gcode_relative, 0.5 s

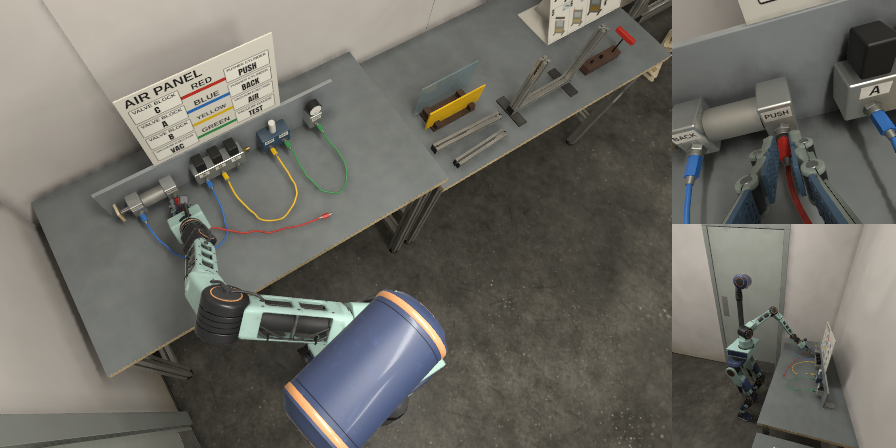R 677 283 71, 81 2 -59, 3 -100 1, 14. Base. Camera -41 223 1376, 30 -23 -93, -52 -85 4

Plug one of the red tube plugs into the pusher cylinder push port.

G91 G1 X9.2 Y-0.4 Z0.1 A0.0 B-0.1 C0.0 S0.0
